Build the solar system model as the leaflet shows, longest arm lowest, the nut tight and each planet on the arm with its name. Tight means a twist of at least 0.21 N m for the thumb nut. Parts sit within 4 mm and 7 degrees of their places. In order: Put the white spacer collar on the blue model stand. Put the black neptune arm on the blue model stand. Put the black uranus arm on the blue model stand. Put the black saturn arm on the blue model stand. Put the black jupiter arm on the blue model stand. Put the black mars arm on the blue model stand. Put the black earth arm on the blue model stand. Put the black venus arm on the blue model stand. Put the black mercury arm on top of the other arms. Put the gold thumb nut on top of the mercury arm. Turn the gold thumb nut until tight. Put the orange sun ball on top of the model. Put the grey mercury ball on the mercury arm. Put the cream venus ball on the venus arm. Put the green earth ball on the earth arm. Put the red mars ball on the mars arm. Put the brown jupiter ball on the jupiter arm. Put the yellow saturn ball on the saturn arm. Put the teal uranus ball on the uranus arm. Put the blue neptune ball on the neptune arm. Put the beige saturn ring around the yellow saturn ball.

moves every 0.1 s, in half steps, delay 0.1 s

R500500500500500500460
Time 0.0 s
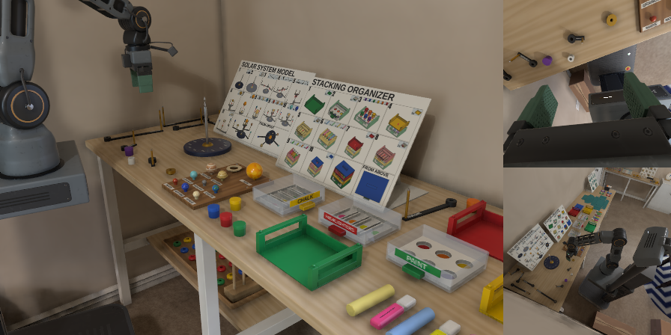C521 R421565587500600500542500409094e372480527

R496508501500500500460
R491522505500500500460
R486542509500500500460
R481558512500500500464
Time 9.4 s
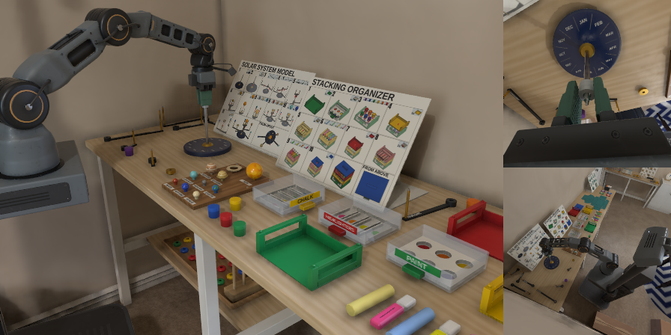C521 R463590629500600500542500409020e408519567

R502518499
R503520501
R503522501
R503518501
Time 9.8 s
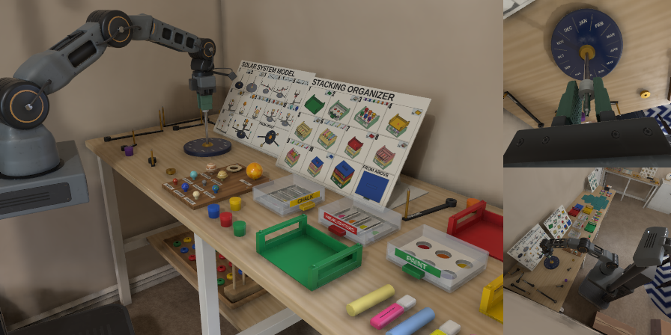C521 R463593629500600500542500409020e409521568

R503514501
R503508501
R503506501
R503502501500500500505
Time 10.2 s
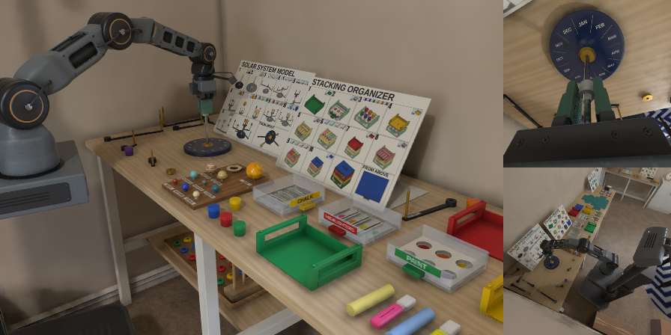C521 R463596629500600500542500409020e409522568

hold
hold
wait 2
R503500501502500499514
hold
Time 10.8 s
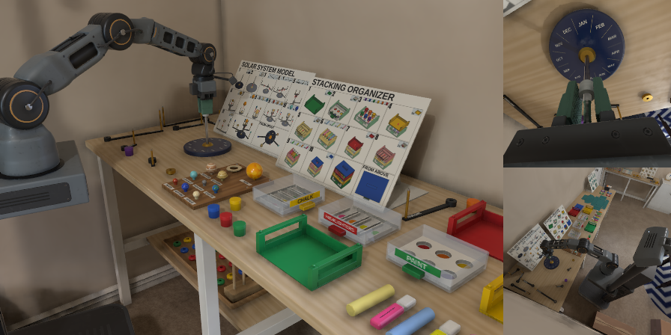C521 R463596629500600500542500409020e409522568

hold
hold
hold
hold
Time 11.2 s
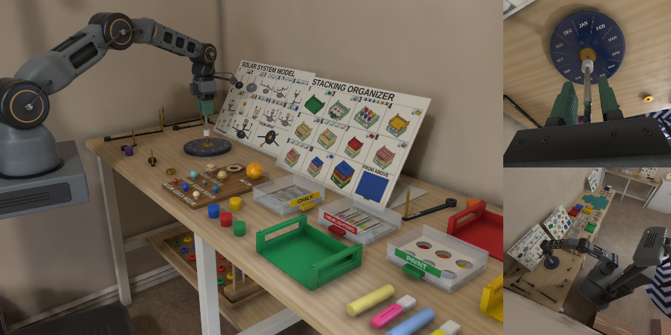C521 R463596629500600500541500409034e409522568

hold
hold
hold
hold
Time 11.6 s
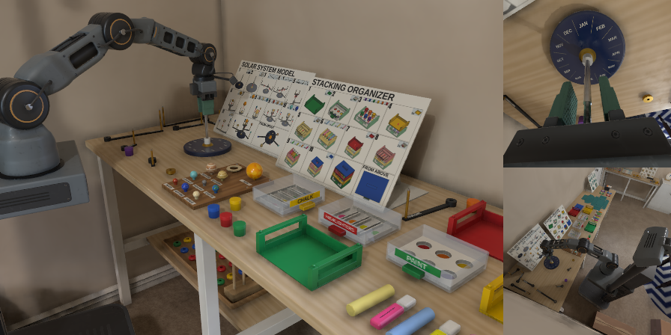C521 R463596629500600500541500409034e409522568

R500496500
R499482498e500482500
R500462500e500466500
R500448500e500456500
R500454500e500458500
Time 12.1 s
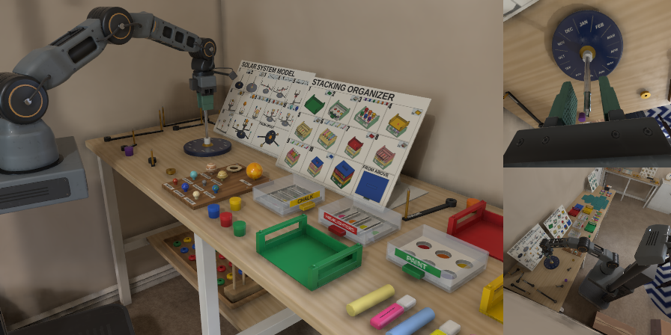C521 R463588629500600500541500409034e409516568

R500458500e500458500
R499458498e500458500
R500464500e501462502
R500480500e503472503
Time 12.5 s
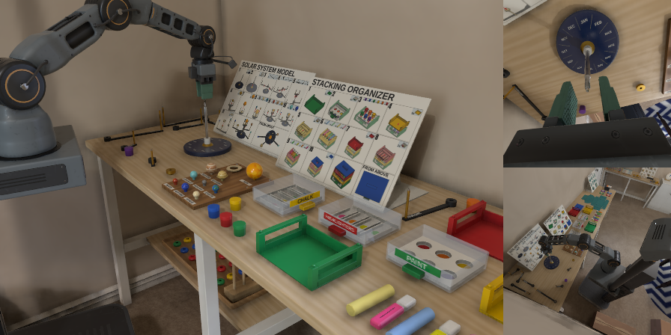C521 R463580629500600500542500409034e409507568

hold
hold
hold
hold
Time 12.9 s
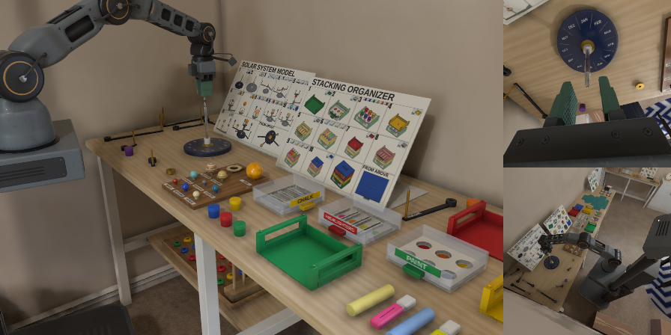C521 R463580629500600500542500409034e409506568

R487488493500500500496
R473480488
R455474478
R441476472498502501506
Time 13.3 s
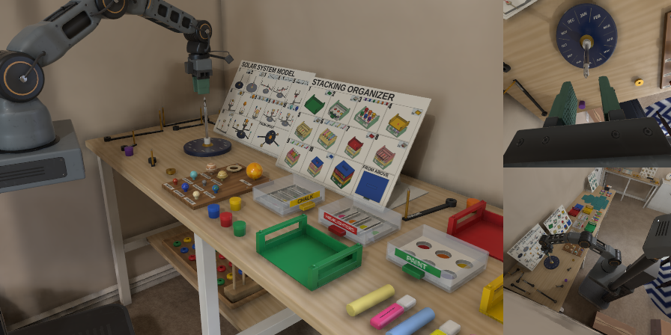C521 R457576626500600500541500409030e406499566

R427482462
R419490454498504501500
R415496451500504500500
R412496452500504500500
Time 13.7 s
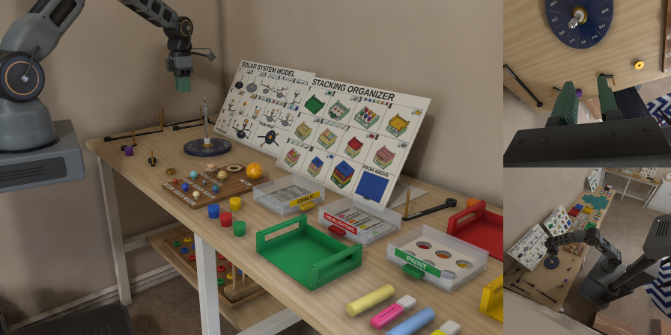C521 R440574617501600500539500408030e396485559

R413496452500504500500
R415496451498506501500
R415498451
R412500452499504503500
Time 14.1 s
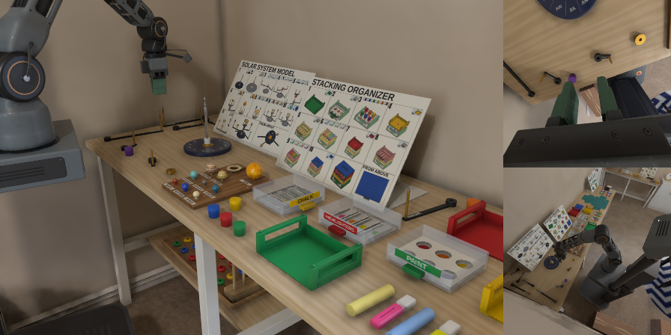C521 R424574608501600500536499407030e386475550

R412500452501504502500
R412500452500506500500
R412500452
R412502452499504503500
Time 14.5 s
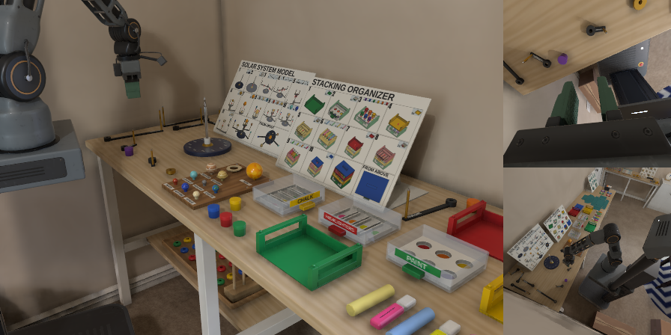C521 R406574598501600500533500406030e376468541

R419502454499504503500
R429502462500504500500
R445500471500504500500
R460500479
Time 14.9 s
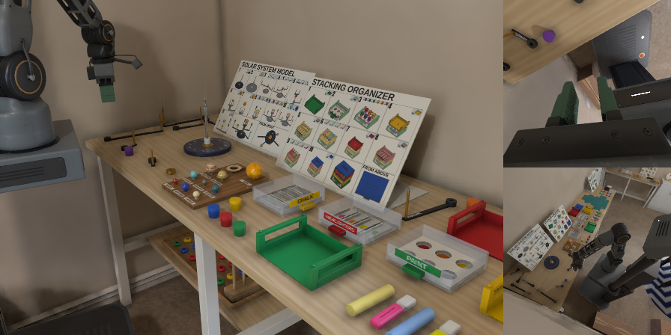C521 R390574589501600500530500405030e369465533

R479498488
hold
R500500500
hold
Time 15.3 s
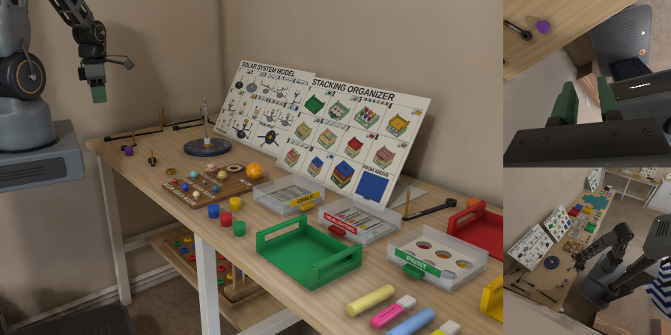C521 R388574588501600500530500405030e368465531

hold
B500500505
B500500514
B500500526
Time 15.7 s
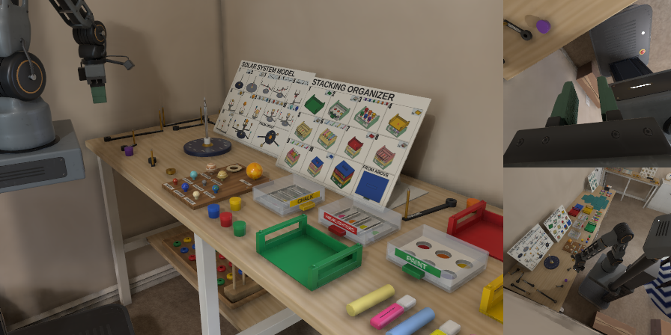C521 R386574589500600500532500405030e368465531

B500500537
B500500546
R498500501 B500500555
B500500562
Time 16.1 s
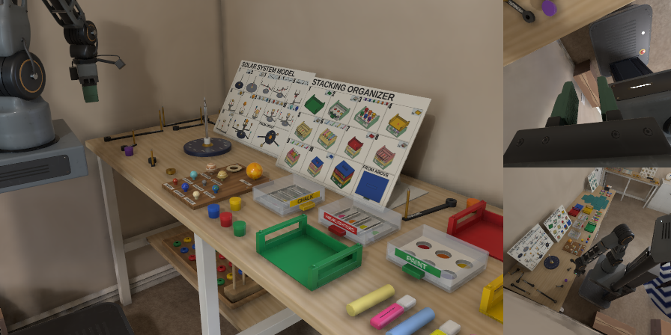C521 R377574593500600500543500410030e365465534

B500500570
B500500575
B500500579
B500500582
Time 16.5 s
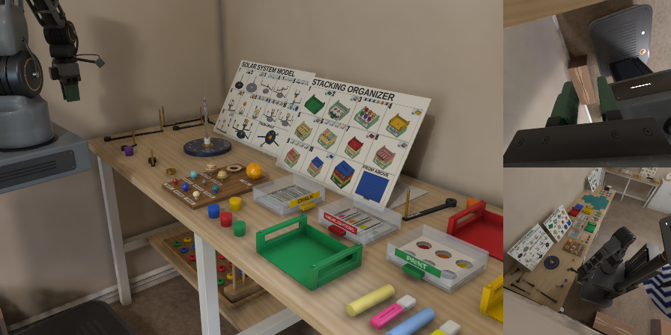C521 R358574596500600500561500421030e360465536

B500500585
B500500584
B500500583
B500500582
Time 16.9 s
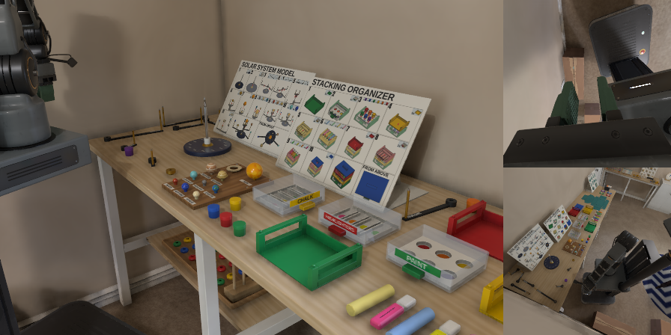C521 R335574596501600500580500440030e353465538

B500500578
B500500572
B500500565
B500500559
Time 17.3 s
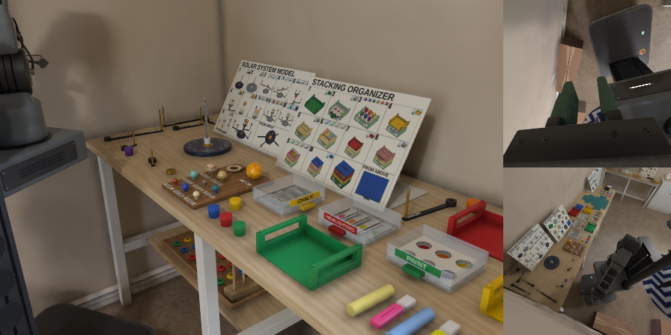C521 R319574592501600500590499455030e347465538

B500500551
B500500540
B500500530
B500500520
